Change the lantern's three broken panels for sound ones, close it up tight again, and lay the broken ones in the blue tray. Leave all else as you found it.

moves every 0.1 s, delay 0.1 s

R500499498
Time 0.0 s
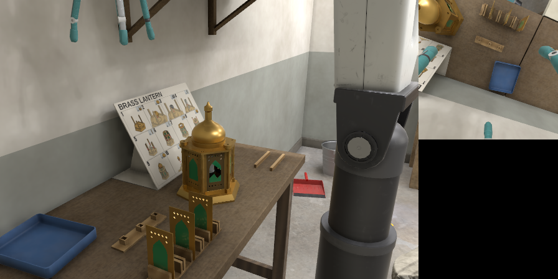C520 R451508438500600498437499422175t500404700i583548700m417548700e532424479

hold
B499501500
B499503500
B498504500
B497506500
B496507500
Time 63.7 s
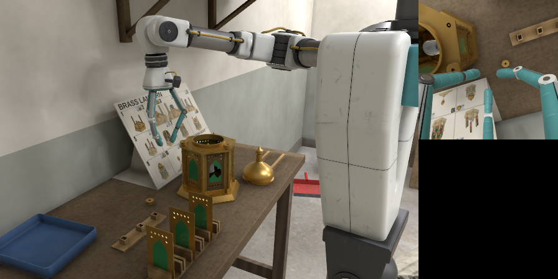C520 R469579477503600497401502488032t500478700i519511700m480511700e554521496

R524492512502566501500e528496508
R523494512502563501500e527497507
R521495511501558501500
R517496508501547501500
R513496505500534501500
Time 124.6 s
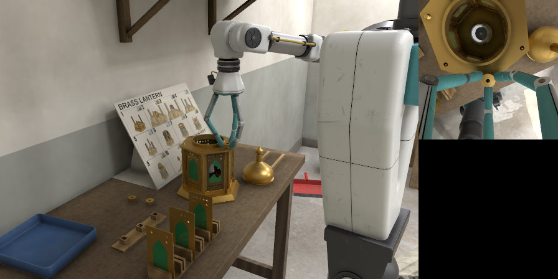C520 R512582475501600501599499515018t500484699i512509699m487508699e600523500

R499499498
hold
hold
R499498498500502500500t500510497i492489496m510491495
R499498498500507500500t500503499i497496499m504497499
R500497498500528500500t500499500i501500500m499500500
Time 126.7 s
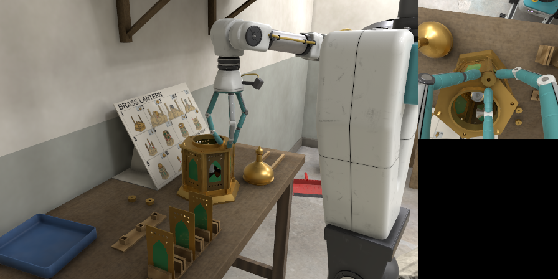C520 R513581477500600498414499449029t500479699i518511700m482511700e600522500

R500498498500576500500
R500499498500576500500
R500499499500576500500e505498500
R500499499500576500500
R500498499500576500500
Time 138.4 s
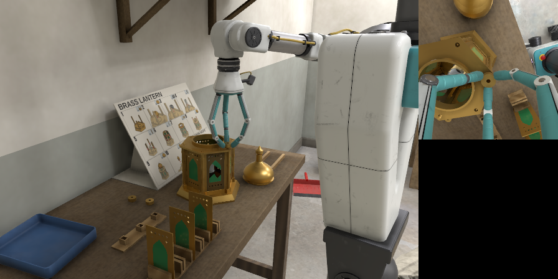C520 R512582477502600499519498402019t500485699i514508699m486508699e600522500

R500499499500429500500i485491494m517494494
R500499499500429500500
R500499499500429500500e504500500
R501498499500429500500
R501496499500441500500i484492494m516493494
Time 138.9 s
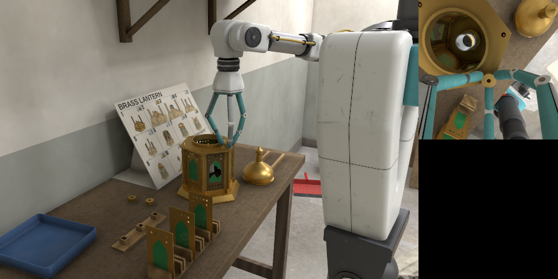C520 R512582475502600501594499466019t500485699i514508699m487509699e600522500

R500494499500463500500
R500494499
Rt500508498i486494495m513494495
Rt500506498i488495496m511495496
hold
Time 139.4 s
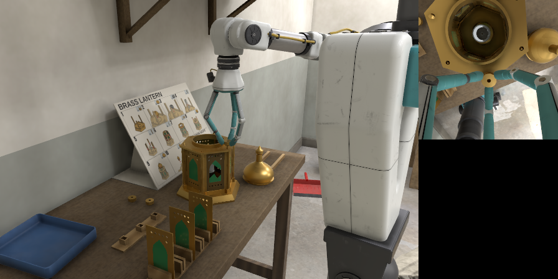C520 R512581475501600501600499509019t500485699i515508699m487509699e600522500

Ri487494495
hold
R500497498
R499490498501501500500
R496482497501503500500
R488479495500504500500
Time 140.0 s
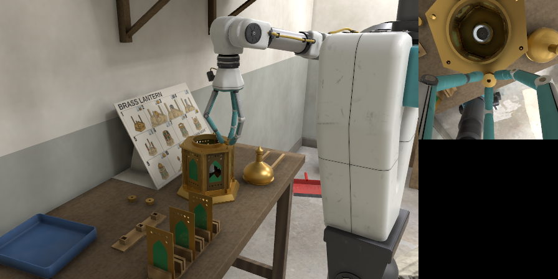C520 R512579475501600502600499508019t500485699i515508699m487509699e599522500

R478481492500505500500
R463489488500506500500i486495495m511495496
R450497484500507500500e448499501
R440503482500507500500
R436506480500508500500
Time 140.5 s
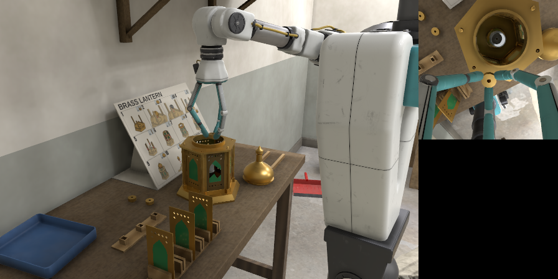C520 R498574471502600501600498499019t500485698i514509699m487509699e586520501

R437513479501508500500
R439520480501508501500t501506499i485493495m512494496
R444530481501508501500t501508498i484492494m514494495
R448537482500509501500t501509497i483492493m516493494
R452544483500509501500t501510497i482491493e460521484
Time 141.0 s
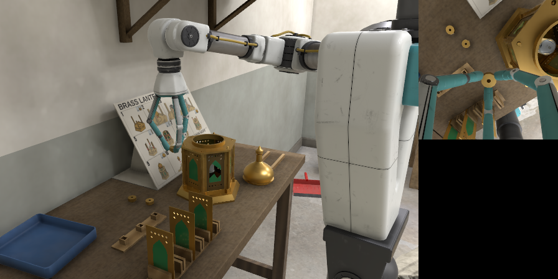C520 R472583464502600501599498488019t500485699i514509699m486508699e559523497

R454547485500508501500t501510497e463522483
R455550486501508501500t501509497i484492494m517493494e464523481
R456551487501508501500t501509497
R458550487501508501500
R461548488501507501500
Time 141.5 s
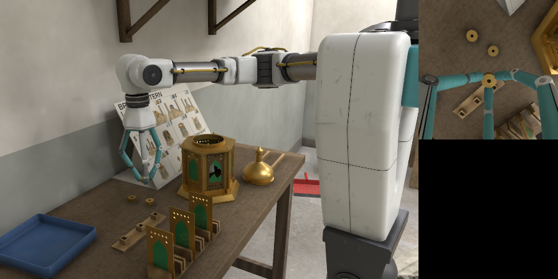C520 R453604458503600501597497476018t500485698i514509699m487508699e541533489

R472545490501507502500
R483542493501506502500
R493533497
R498523499500503501500t501507498i486493495m514495495
R499512500t501505499i489494496m512496496
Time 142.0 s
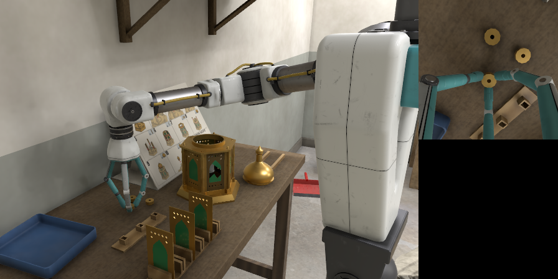C520 R443622455502600501595498467018t500485698i514509699m487508699e532542481

R500505499t501505499
Rt501505499i486493495
Ri485492495
hold
Rt501507498i483492494m514494495
Rt500504499i492496498m507497498
Rt500499500i500500501m500500501
Ri501500500m499501500
Rt500498500i501501500m499501500
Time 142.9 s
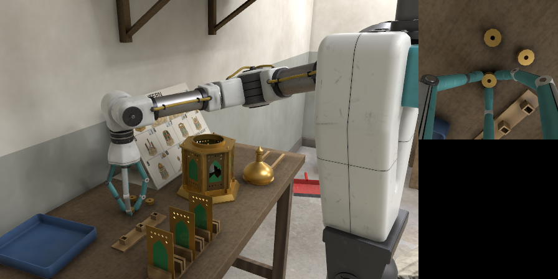C520 R443624455502600501594499466021t500484699i515510700m486509700e532544480

Rt500498500i502501499m498501499
Rt500497500m498501500
Rt500491500i507504500m492504500
Rt500486500i512506500m488506500
Rt500483500i515508500m485508500
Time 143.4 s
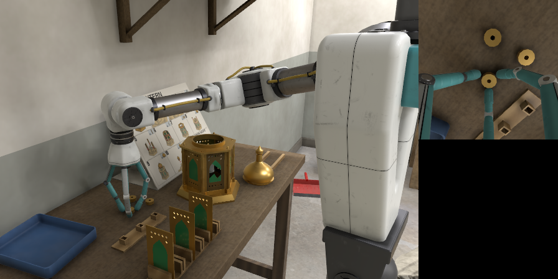C520 R443624455502600501594499466034t500477699i520512699m480512699e532544480

Rt500483500i516509500m484509500
Rt500483500i516509500m484509500
Rt500483500i516509500m484509500
Rt500482500i516509500m484509500
Rt500486500i512507500m488507500
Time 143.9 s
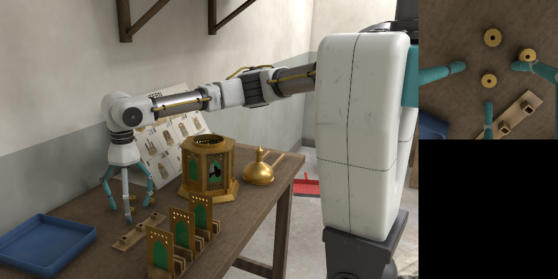C520 R443624455502600501594499466090t500449699i545526699m456526700e532544480

hold
hold
hold
hold
R501494499
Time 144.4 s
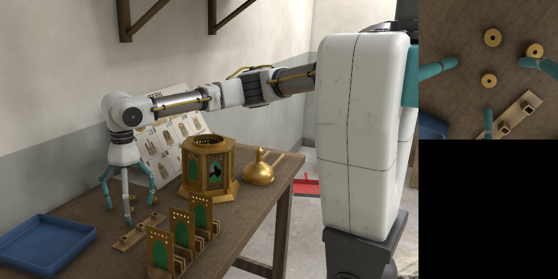C520 R443624455502600501594499466111t500438699i554531699m447531700e532544480

R501485499
R502472500
R504459501500501500500
R509449505500503500500
R516442509500506500500e512471515
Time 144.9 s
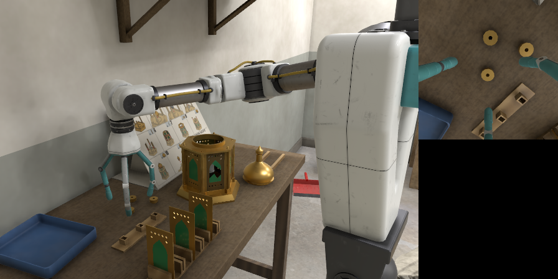C520 R443614456501600501594499466112t500438699i554531699m447531700e533541482

R523440512500508499500
R526439513500509499500
R529441514500510499500
R531443517500510500500
R537450520500510499500
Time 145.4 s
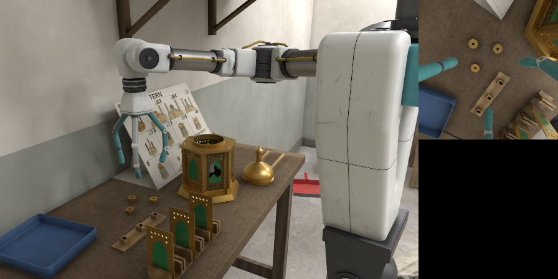C520 R453590462501600501589499454112t500437699i554531699m447531700e541529489

R544458524500510499500
R550470527500511499500e547485519
R553482530500511499500
R556491532500510499500
R556496532500509499500
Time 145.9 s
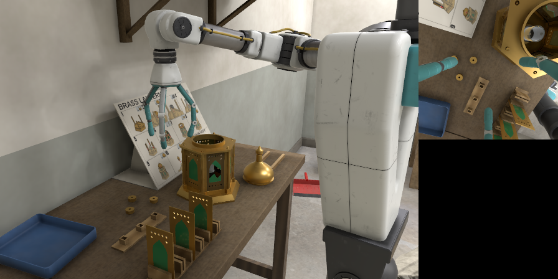C520 R472576474501600501581499441112t500437699i554531699m447531700e558522497

R554497531500509499500
R551497528500509499500
R543498523500507499500
R533499517500505500500
R521499511500503500500
